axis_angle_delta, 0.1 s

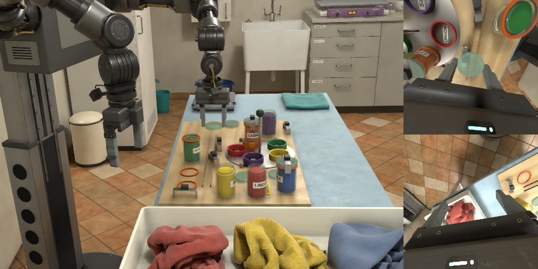R 500 -397 1067, 0 0 -100, 0 100 0, 110. L 535 134 959, 0 0 -100, -98 -19 0, 59. Base. Camera 1059 -1341 1522, -34 87 -36, 94 35 -4

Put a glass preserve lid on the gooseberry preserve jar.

right position: 0.0 0.0 0.0
left position: -1.8 -5.1 1.6; rotation: 0.02 0.00 1.00 2.5; gripper: 4.9
base: 0.0 0.0 0.0
